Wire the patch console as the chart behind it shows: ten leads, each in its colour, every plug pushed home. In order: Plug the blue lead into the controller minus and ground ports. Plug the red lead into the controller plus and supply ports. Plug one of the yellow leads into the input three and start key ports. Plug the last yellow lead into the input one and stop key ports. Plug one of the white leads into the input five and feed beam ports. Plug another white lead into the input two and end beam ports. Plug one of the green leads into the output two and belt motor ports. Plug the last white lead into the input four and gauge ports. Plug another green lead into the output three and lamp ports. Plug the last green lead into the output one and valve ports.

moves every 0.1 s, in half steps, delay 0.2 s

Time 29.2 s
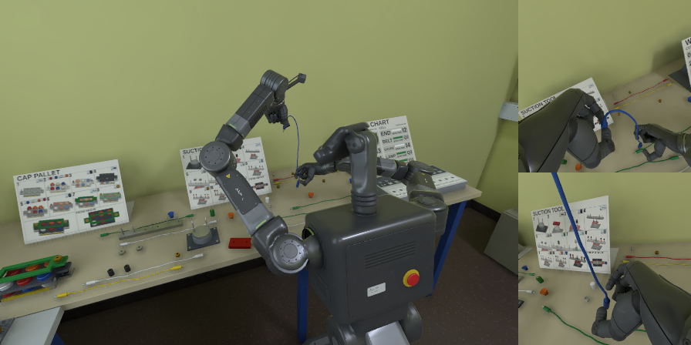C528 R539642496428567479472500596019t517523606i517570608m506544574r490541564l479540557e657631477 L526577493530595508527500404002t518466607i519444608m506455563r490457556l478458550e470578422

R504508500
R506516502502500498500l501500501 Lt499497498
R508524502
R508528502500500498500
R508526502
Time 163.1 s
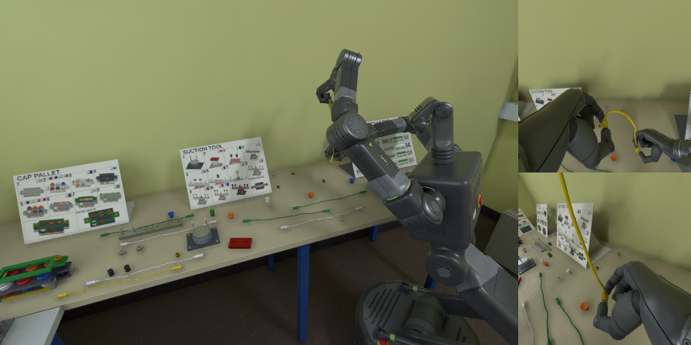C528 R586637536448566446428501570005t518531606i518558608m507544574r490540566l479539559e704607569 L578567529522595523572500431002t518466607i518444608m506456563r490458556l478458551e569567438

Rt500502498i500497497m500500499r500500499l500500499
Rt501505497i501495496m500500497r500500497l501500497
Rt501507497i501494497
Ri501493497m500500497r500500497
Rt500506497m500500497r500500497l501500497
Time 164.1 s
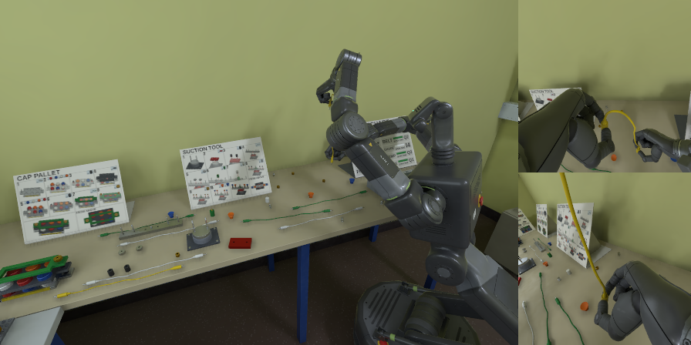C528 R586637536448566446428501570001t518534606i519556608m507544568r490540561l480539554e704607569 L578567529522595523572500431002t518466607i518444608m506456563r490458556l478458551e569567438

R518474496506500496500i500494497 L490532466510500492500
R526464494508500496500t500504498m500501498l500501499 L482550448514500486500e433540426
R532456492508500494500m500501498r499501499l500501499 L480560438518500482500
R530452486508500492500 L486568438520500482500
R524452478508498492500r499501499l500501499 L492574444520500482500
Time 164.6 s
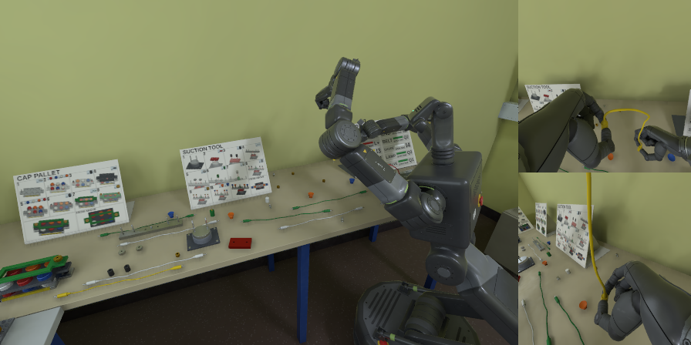C528 R589633535450569448428500570001t518534606i519556608m507544564r491541557l479540552e706605568 L576574524527592529572501431002t518466607i518444608m506456563r490458556l478458551e560572429

R512454468508498494500r500502499 L502578454518500482500
R506456464506500494500e482460488 L510580462516500484500
R502462466504500496500 L514568472512502488500e478550446
R500470474504500496500 L512554478510502490500
R500482484 L510528488506500494500
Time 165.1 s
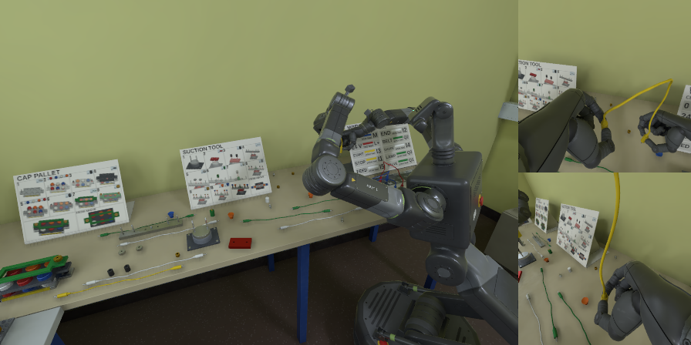C528 R594621530454575452428500570002t518534606i519556608m507545562r490543556l478541551e707597565 L575593511540580544573501431002t518466607i518444608m506456563r490458556l478458551e545590408

R502492494
L502498500
hold
hold
hold
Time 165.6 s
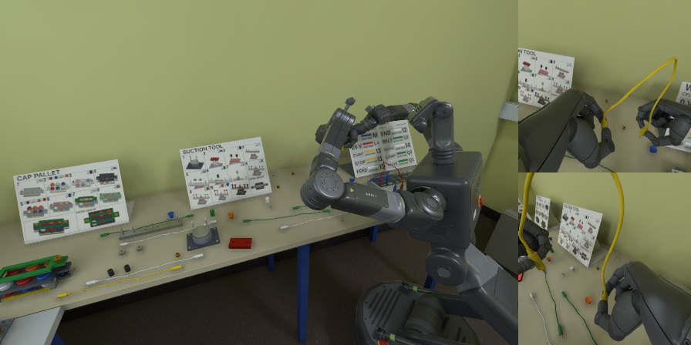C528 R594618526455577454428500570002t518534606i519556608m507545562r490543556l478541551e705593564 L577601509544576548572501431002t518466607i518444608m506456563r490458556l478458551e543595402

hold
B498501497
B493502488
B485504474
B476507460
B469510448
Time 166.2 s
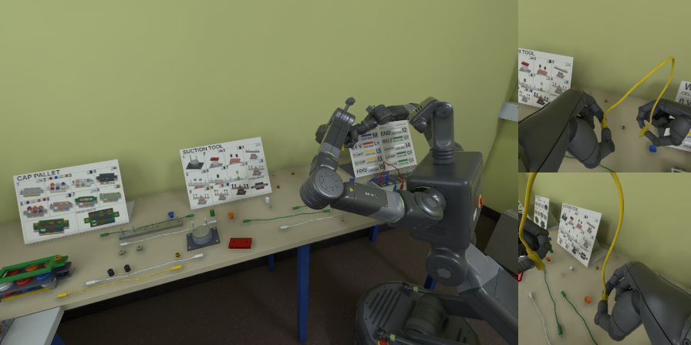C528 R596618527455577454429501571002t518534606i519556608m507545562r490543556l478541551e707593563 L578601509545576547571500430002t518466607i518444608m506456563r490458556l478458551e543595403

B464512439
B459513431
B456514425
B456515424
B456515424
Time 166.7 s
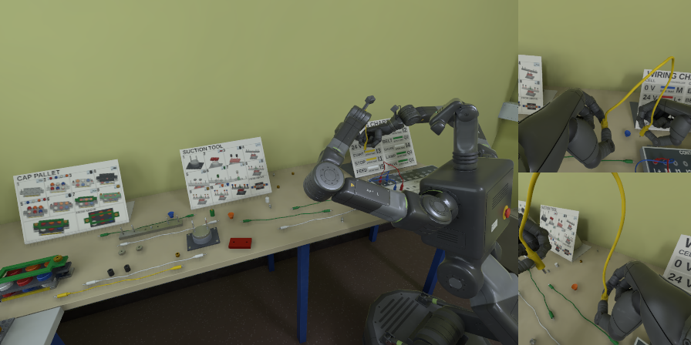C528 R623618524447577464444500583002t518534606i519556608m507545562r490543556l478541551e740593537 L603601510553576537556501417002t518466607i518444608m506456563r490458556l478458551e547595413

B458514428
B460513432
B465511441
B471509451
B478507463
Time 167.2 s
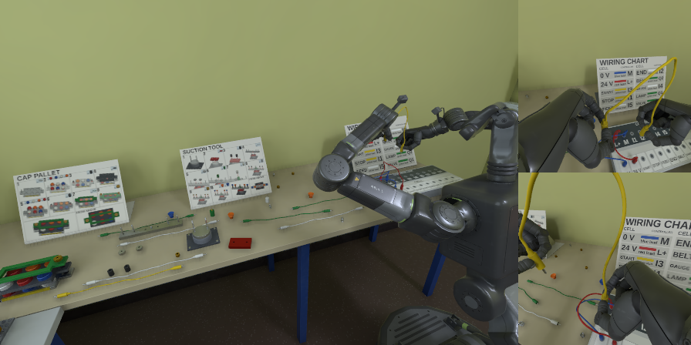C528 R659618511439576480469500595002t518534606i519556608m507545562r490543556l478541551e774593494 L635600504561576521532501405002t518466607i518444608m506456563r490458556l478458551e555595425

B486504477
R498500502 B494502490
hold
hold
hold
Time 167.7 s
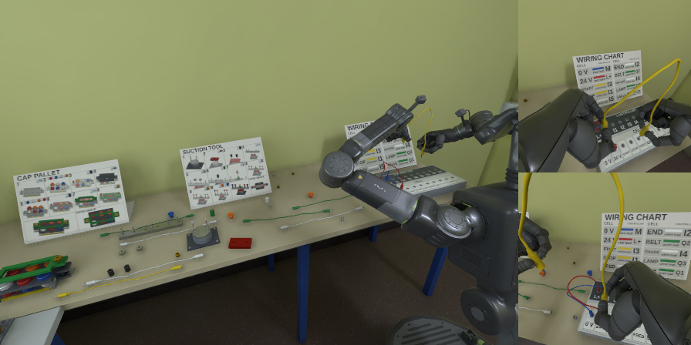C528 R673617502437577487481500598002t518534606i519556608m507545562r490543556l478541551e785593472 L648600498563576514520501402002t518466607i518444608m506456563r490458556l478458551e560595430

hold
hold
Rt499503498
hold
hold
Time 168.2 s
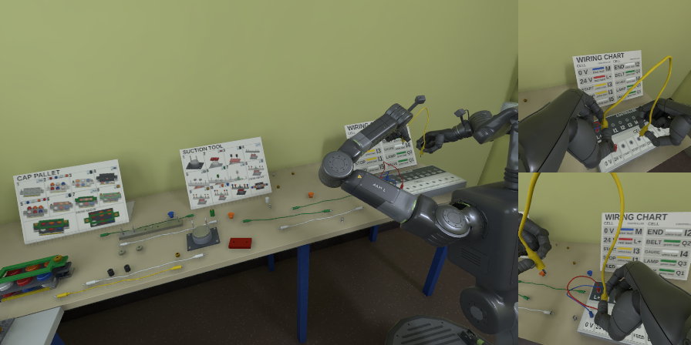C528 R672618503437577487480500598002t518534606i519556608m507545562r490543556l478541551e785593472 L648600499563576514521501402002t518466607i518444608m506456563r490458556l478458551e560595430

hold
hold
R518500506 L516506516500506502500
R540504516500502500500 L534518536502514504500
R560508528 L552530558502520506500
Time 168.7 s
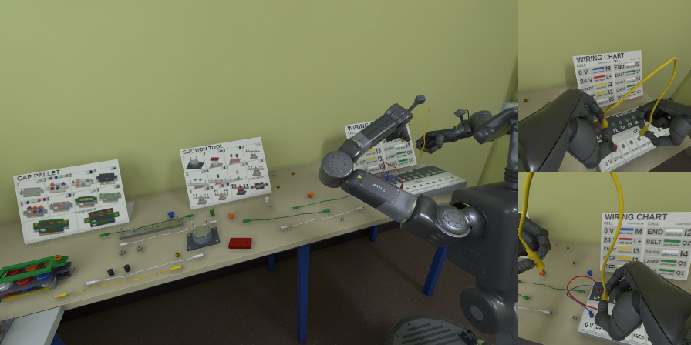C528 R672618503437577487480500598002t518534606i519556608m507545562r490543556l478541551e785593472 L648601499563576514521501402002t518466607i518444608m506456563r490458556l478458551e560595430

R572510533500502500500 L562534570502524506500
R576510535500504500500 L567536576502526506500
R576508533e544532464 L565536574504526506500e558516570
R574508531500504500500e540530464 L565538574504526506500e564516568
R574508531e536532466 L565538574504526506500
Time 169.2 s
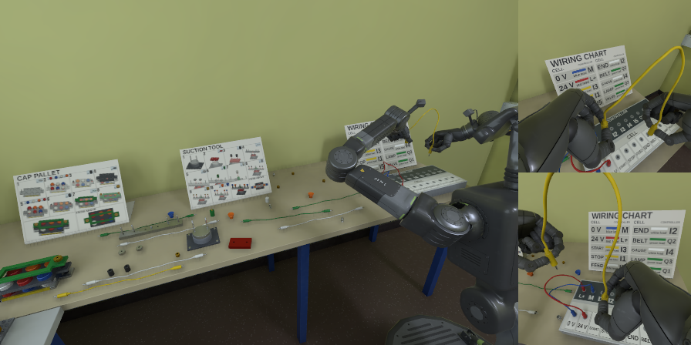C528 R687620510437576488482500598002t518534606i519556608m507545562r490543556l478541551e795601466 L661608513561579503502502400002t518466607i518444608m506456563r490458556l478458551e570598445

R574510533500502500500e530528468 L565540574502526504500
R574510535500504500500 L563542572502524504500
R572508533 L552552562504520504500
R572510533500504498500 L544564550504518504500
R570508534 L528572534502512502500
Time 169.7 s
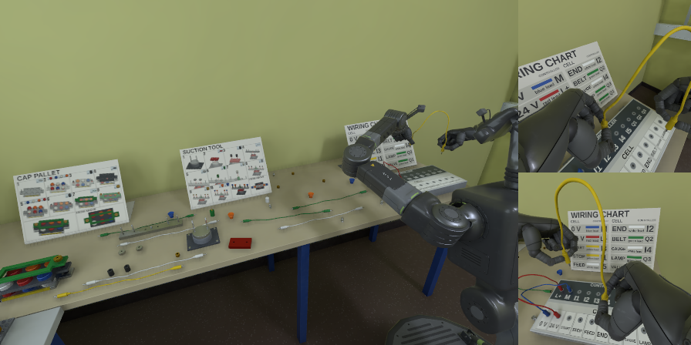C528 R708623519436576490485501599002t518534606i519556608m507545562r490543556l478541551e805609456 L678619533556582490478503402002t518466607i518444608m506456563r490458556l478458551e589604462

R572508533502502500500 L516578520502508502500
R570514532502504500500 L504580508
R566522530 L502582500e494540502
R554542524 L500580498e492538500
R540560518500502498500 L498572498e496538500
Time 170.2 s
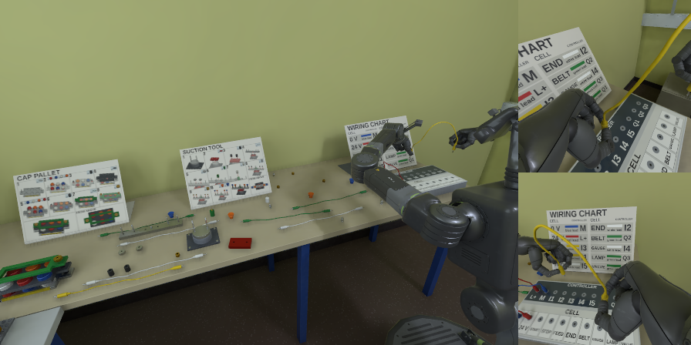C528 R727627529436576492488500599002t518534606i519556608m507545562r490543556l478541551e809615450 L686639541552584486468504405002t518466607i518444608m506456563r490458556l478458551e599616469

R522574510 L498560498e498534500
R508574502500502500500 L498542498e500524500
R500568496 L498532498e502518500
R498550496 L498522498
R496528498 L498512496
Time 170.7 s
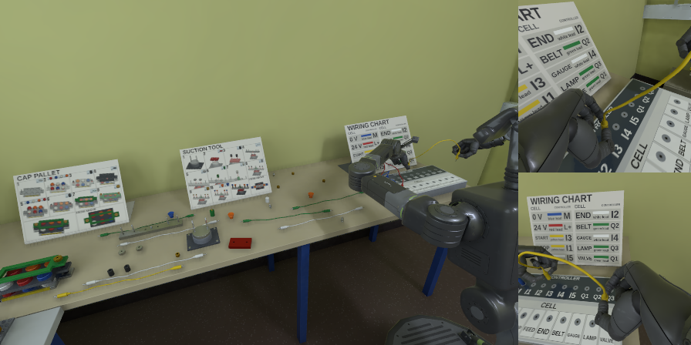C528 R737643533436577493489501599002t518534606i519556608m507545562r490543556l478541551e811620446 L686657541552584486468504405002t518467607i518444608m506456563r490458556l478458551e597625469

R498508498
hold
hold
L500496498t499497499i501506496
L500498498t499496498i501507495
L498502496502500498500t500495497i502508494
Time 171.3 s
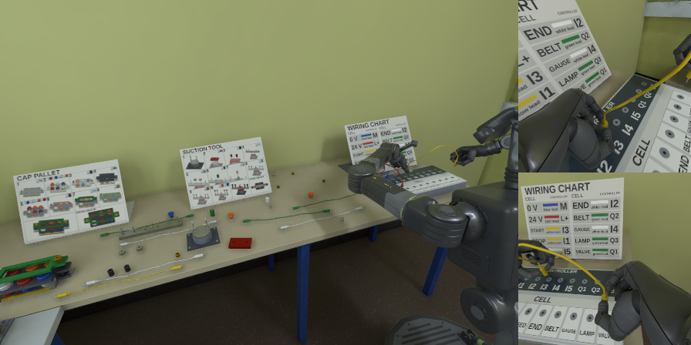C528 R737650533436576493490501599002t518534606i519556608m507545562r490543556l478541551e811621445 L686661541552584486468504405002t518467607i518444608m506456563r490458556l478458551e597627468

L496506496i502508495
L496506496t500494497
L498504496
L498504498
L498504498
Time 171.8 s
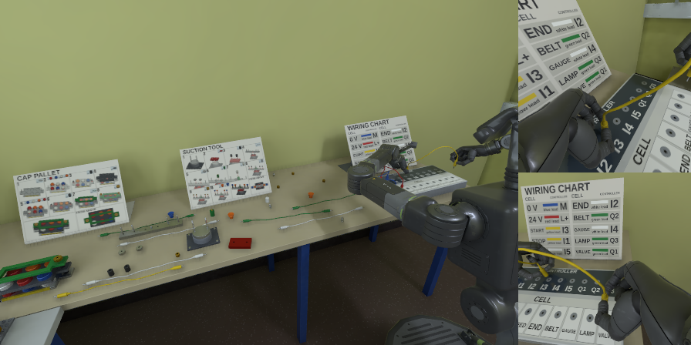C528 R737650533436577493490501599002t518534606i519556608m507545562r490543556l478541551e811621445 L686662541553584487468505405001t518466607i519444608m506455563r490458556l478458551e596628468

L500504498
L500502498
hold
hold
L498496498
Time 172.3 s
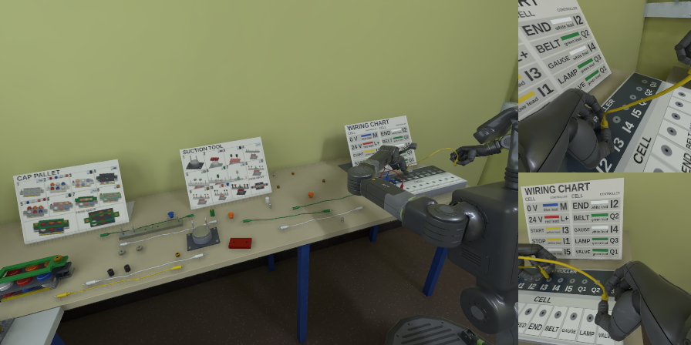C528 R737650533436577493490501599002t518534606i519556608m507545562r490543556l478541551e811621445 L686664541553584487468505405001t517466606i520444608m506455563r490458556l478458551e596629468

L498492498
L500488498
L500486496502500500500
L500488496
hold
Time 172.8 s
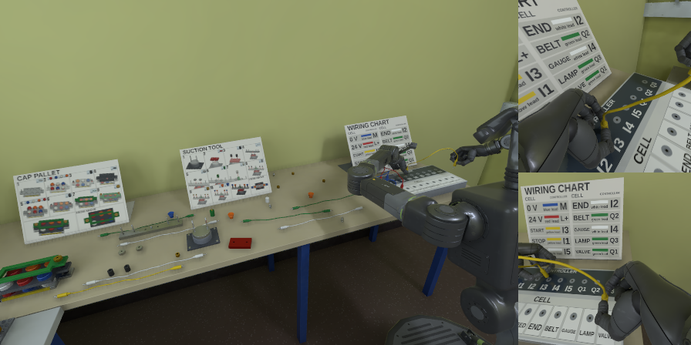C528 R737651533436577493490501599002t518534606i519556608m507545562r490543556l478541551e811621445 L686663541553584486468505405001t517466606i520444608m506455563r490458556l478458551e596628468

L498496498
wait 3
L498500496
L496502496t502495497
L498504498
L498504498
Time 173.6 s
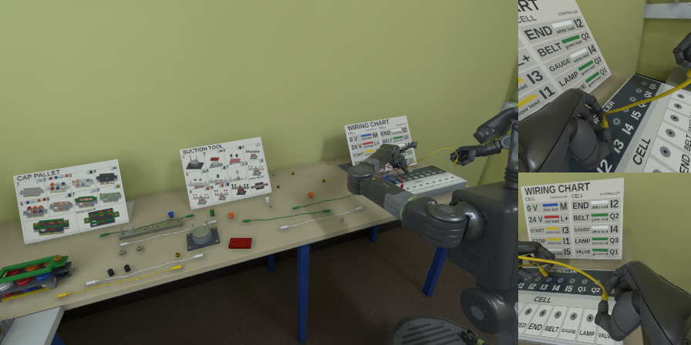C528 R737650533436577493490501599002t518534606i519556608m507545562r490543556l478541551e811621445 L686662541553584487468506405001t517466606i520444608m506455563r490458556l478458551e596628468

hold
L498502498
L498504498
L500504498
hold
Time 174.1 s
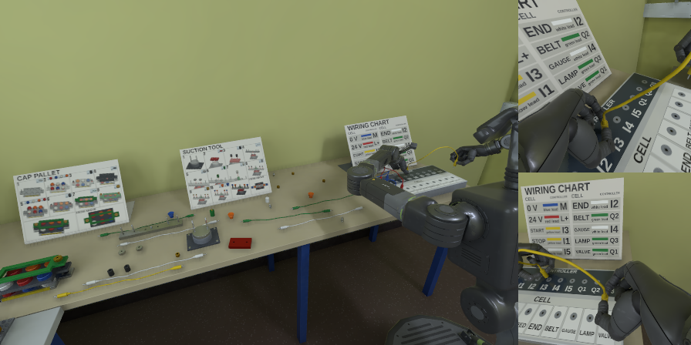C528 R737650533436577493490501599002t518534606i519556608m507545562r490543556l478541551e811621445 L685663541553584487468506405001t518466606i520444608m506455563r490458556l478458551e596629468

hold
hold
hold
hold
hold
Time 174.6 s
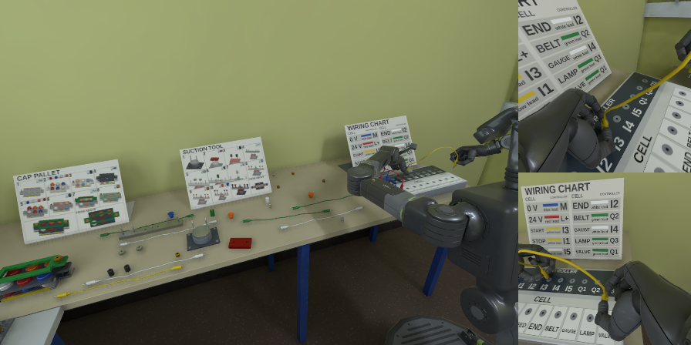C528 R737650533436577493490501599002t518534606i519556608m507545562r490543556l478541551e811621445 L685664541553584487468506405001t519466606i520444608m506455563r490458556l478458551e596629468

Rt500502499i501493496
hold
hold
L498498496
Lt500492496i501510494
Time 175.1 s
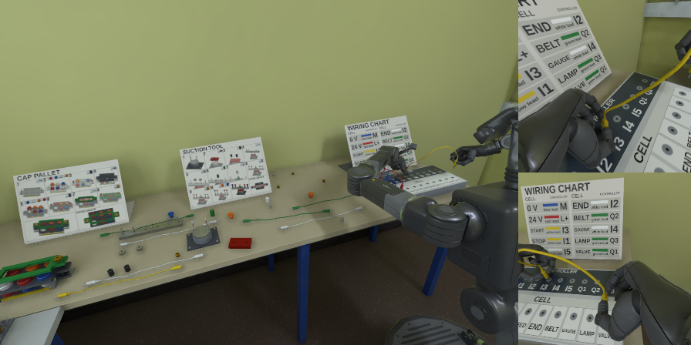C528 R737650533436577493490501599002t518533607i518556608m507545562r490543556l478541551e811621445 L685664541553584487468506405001t519466606i520444608m506455563r490458556l478458551e596629468

L498500498t500491496
L498502498
L498504498
L498504498500500502500
L500506498
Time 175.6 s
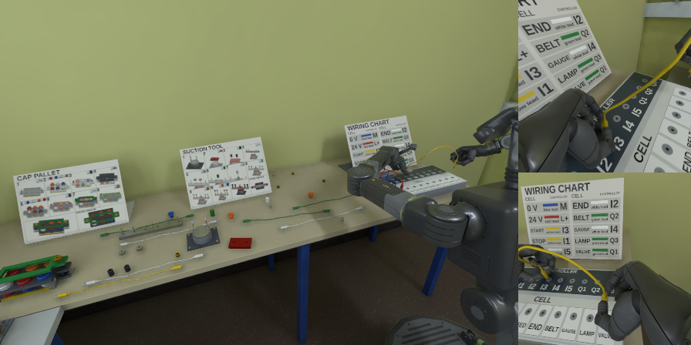C528 R737650533436577493490501599002t518533607i518556608m507545562r490543556l478541551e811621445 L685664541553584487468506405002t519466607i519444608m506455563r490458556l478458551e596629468

L500506498
L498508498
L498508496
L498510496
hold
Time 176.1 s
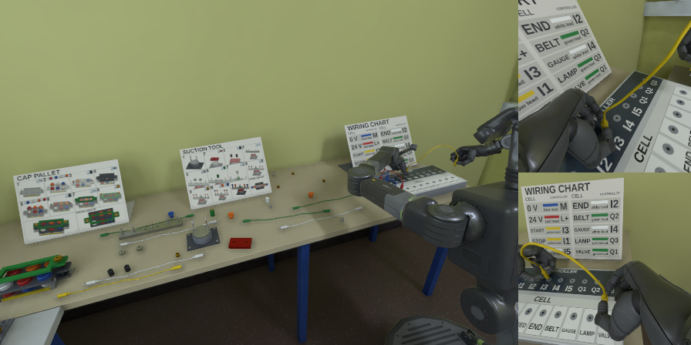C528 R737650533436577493490501599002t518533607i518556608m507545562r490543556l478541551e811621445 L685665541552584487468506405002t519466607i519444608m506455563r490458556l478458551e596629468

hold
L498500498t499493497i501508496
L498496498t500498499i501503499
L498490498492500494500t500501500i500499500
L498480496486500490500t500502500
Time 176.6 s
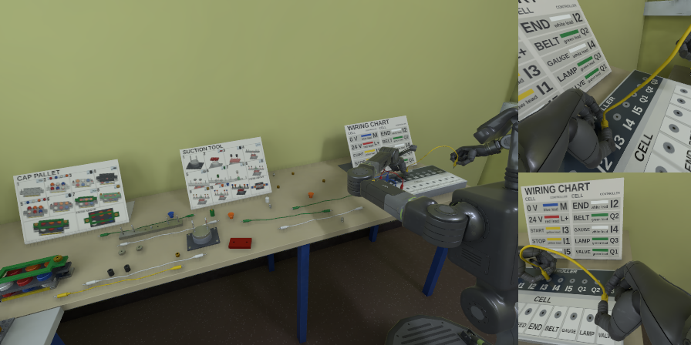C528 R737650533436577493490501599002t518533607i518556608m507545562r490543556l478541551e811621445 L685666541552584487468506405002t519466607i519444608m506455563r490458556l478458551e596630468

L500474496490500492500t500502500i499498500
L500472496t501503500i500498499
L500482496i500497500
Lt499500500i499496500m500501504r500502503l500501501
Lm500501507r500502506l500502505
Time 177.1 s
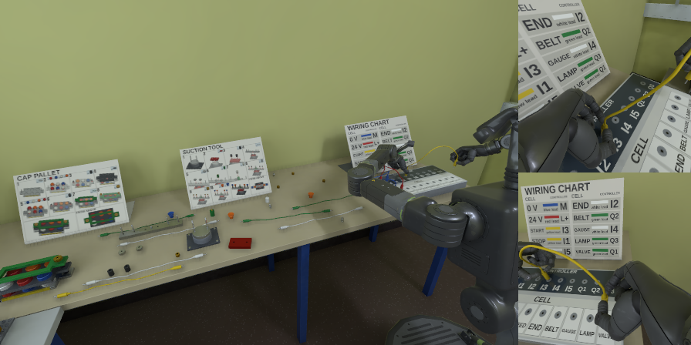C528 R737650533436577493490501599002t518533607i518556608m507545562r490543556l478541551e811621445 L685661540556581482468501405005t519469607i518442608m506455563r490458556l478458551e597630468

Lm500502507r500502506l500501504
Lt499497500i501503500m500500508r500500507l501501507
L498500496t499494500i501505500r500500505l501501505
L496500496500498498500i501505500m500499503
Li500505500
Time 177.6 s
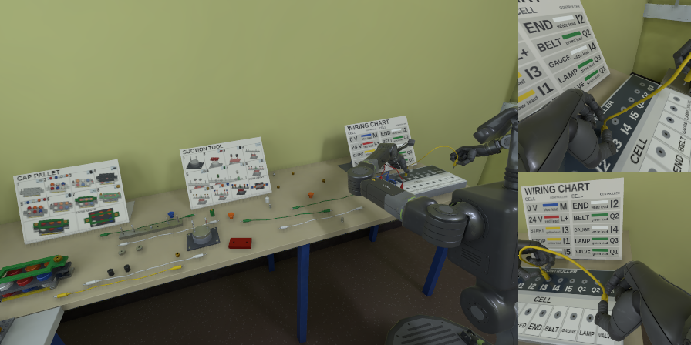C528 R737650533436577493490501599002t518533607i518556608m507545562r490543556l478541551e811621445 L685661540556581482468501405006t518469607i518438608m506458571r490460563l478460556e597629468

L498498498i500505500
L500502498t500501498i500502498
L500506498t501497496i501505496m500500498r500500498l500499498e504498502
L498510498t501491494i502510494m500500497r500500497l500500497
L498512498t501489495m500500497l501500497
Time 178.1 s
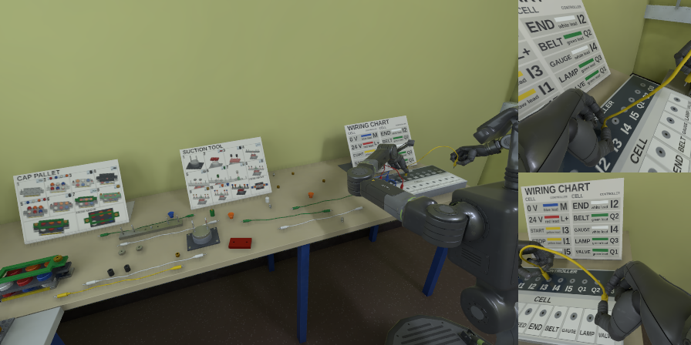C528 R737650533436577493490501599002t518533607i518556608m507545562r490543556l478541551e811621445 L685661540557580482469501405000t517465607i519444608m506457574r490460566l479461559e596630468

L498516498m500500497r500500497l501499498
L498520498i502509497m500500497r500500497l501499498
L498524496m500500497l500500498
L498526496i500507499m500500497r500500497l500500498
L498528496
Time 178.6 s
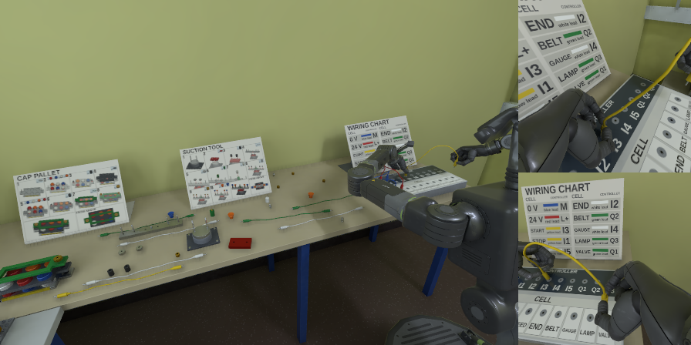C528 R737650533436577493490500599002t518533607i518556608m507545562r490543556l478541551e811621445 L685662541557580483469502405000t519466607i520446605m506457570r490460562l479460556e596630468

L498530496i500507498m500500497r500499497l500499498
hold
Lm500500497r500499498l500499498
hold
Lm500499498r499499498l500499499
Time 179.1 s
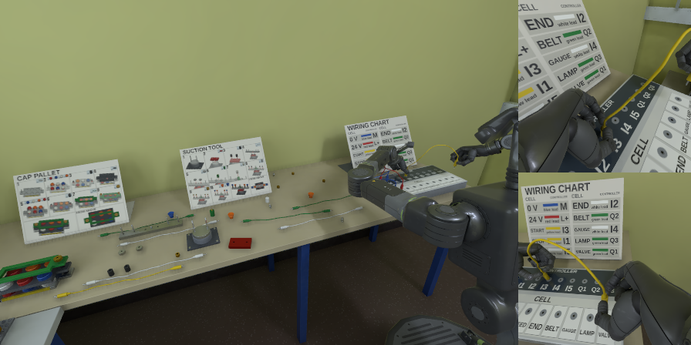C528 R737650533436577493490501599002t518533607i518556608m507545562r490543556l478541551e811621445 L686663541558580483469502405000t520466607i520448604m506456565r490459558l479459553e597631468

Lt499487493i500508499
L496530496t499486492i500509498m500499499r499499499
L496532496r500498499
L498534496t498485492
L498536494
hold
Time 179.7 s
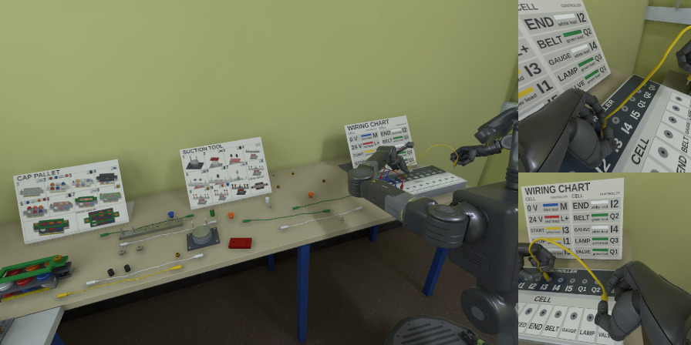C528 R737650533436577493490501599002t518533607i518556608m507545562r490543556l478541551e811621445 L686663541558580483469502405000t521466607i521448603m506455563r490458556l478458551e597631468

hold
hold
L496514494t498486493
L496502494t497490495i500504501m500500503r500501502l500501501
L496500494t497498498i499495503m500501506r500502505l501502505
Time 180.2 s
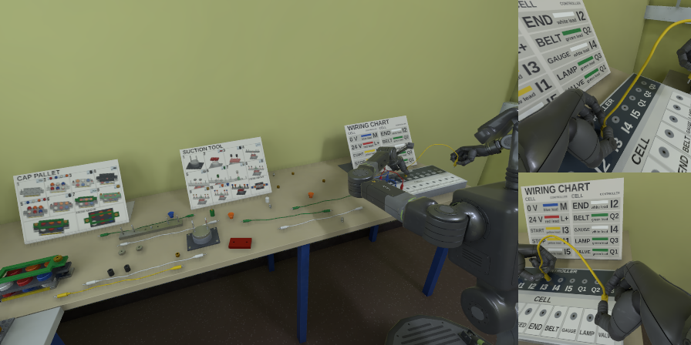C528 R737650533436577493490501599002t518533607i518556608m507545562r490543556l478541551e811621445 L686664541558580483469502405000t522466607i520448603m506455563r490457556l478458551e597631468

Lt496504499i498489504m500501510r500504507
Lt496506500i497488504m500501509r500502507l501502507
Li497488504r500501505l500501504
Lt499503500i498494501r500499503
Li500499500r500500502l500500501
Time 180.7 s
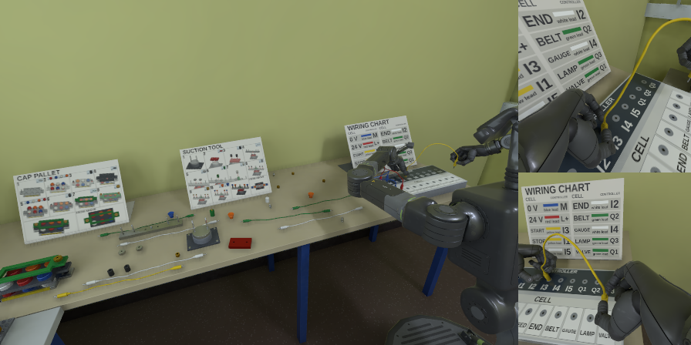C528 R737650533436577493490500599002t518533607i518556608m507545562r490543556l478541551e811621445 L685664540557580482469501405008t518470607i518437608m506457573r490460564l479461558e596631468

Lt500498499i500503499
L498492496t501497499
L498488498t500498500i500502500
L498480498t500499500i500502499
L500478498t500496498i501506497m500500497r500500497l500499498
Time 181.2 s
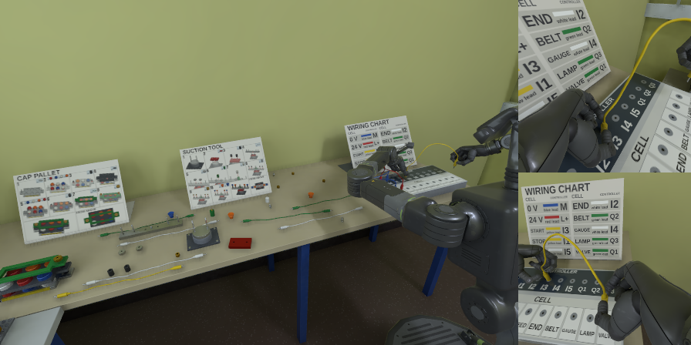C528 R737650533436577493490500599002t518533607i518556608m507545562r490543556l478541551e812621445 L685663540557580482469501405008t517469606i518436608m506457574r490460566l479461559e596631468

L500484498t500501500i500502499m500499500r500499500l500499500
L500496498t501498499i501504499m500500499r500499499l500500499
Lt500502502i499497502m500500502r500500502l500500501
hold
hold
